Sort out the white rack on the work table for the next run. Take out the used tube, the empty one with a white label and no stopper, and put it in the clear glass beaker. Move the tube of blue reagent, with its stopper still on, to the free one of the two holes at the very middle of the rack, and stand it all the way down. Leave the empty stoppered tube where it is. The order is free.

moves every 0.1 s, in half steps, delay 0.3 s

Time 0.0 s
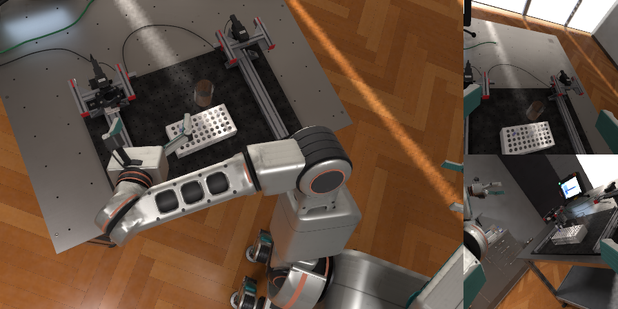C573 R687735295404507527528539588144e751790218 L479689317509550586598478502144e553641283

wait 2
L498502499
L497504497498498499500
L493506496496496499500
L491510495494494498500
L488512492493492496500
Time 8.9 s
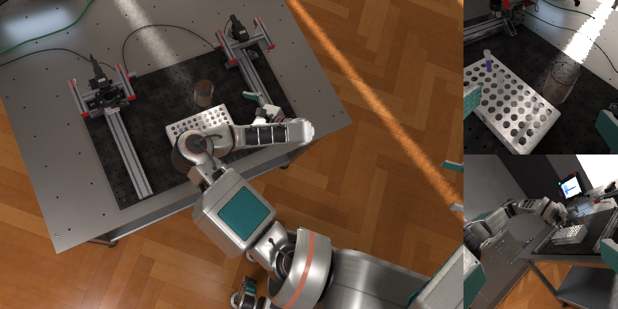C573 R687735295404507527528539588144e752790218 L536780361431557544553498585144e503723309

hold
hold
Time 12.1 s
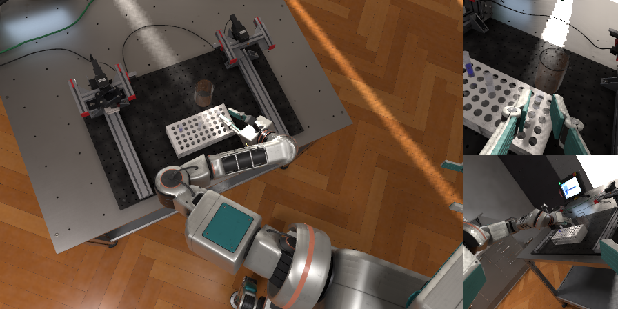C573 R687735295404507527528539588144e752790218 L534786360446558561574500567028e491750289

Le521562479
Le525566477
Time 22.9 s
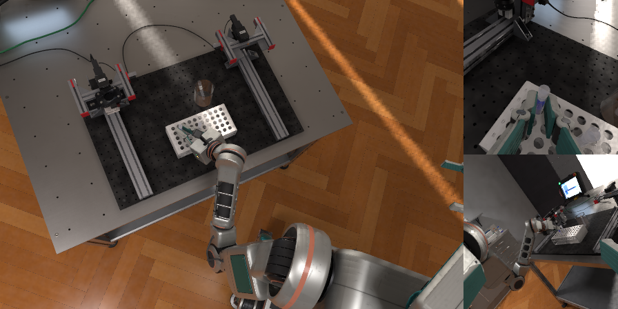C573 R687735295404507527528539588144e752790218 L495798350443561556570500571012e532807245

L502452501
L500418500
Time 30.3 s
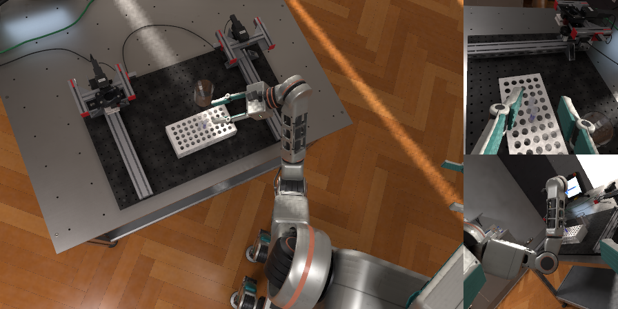C573 R687735295404507527528539588144e752790218 L523770357421561498497500600050e587788298

hold
hold
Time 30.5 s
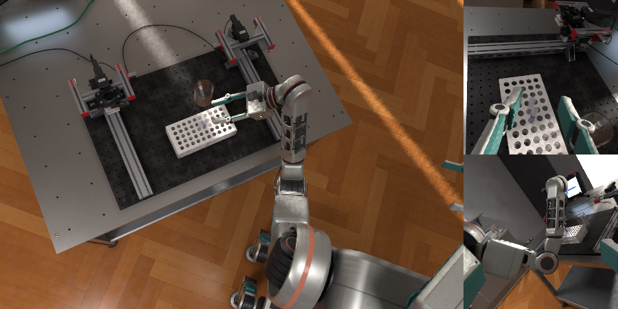C573 R687735295404507527528539588144e752790218 L523770357420561498497500600050e587788298

hold
hold
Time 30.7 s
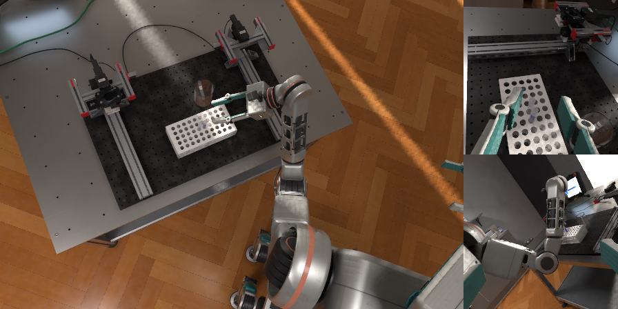C573 R687735295404507527528539588144e752790218 L523770357420560498497500600050e587788298

hold
hold
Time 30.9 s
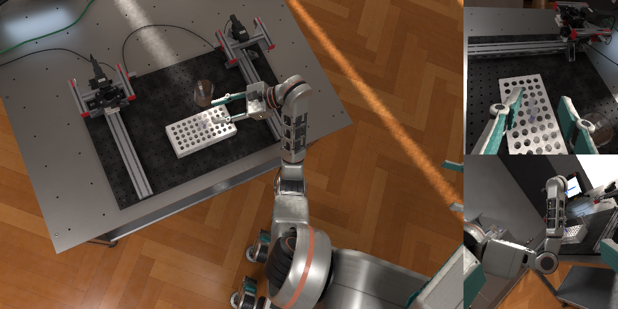C573 R687735295404507527528539588144e752790218 L523770357420560498497500600050e587788298

hold
hold
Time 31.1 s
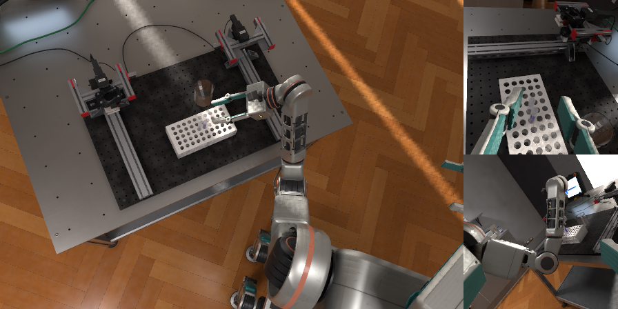C573 R687735295404507527528539588144e752790218 L523770357420560498497500600050e587788298

done
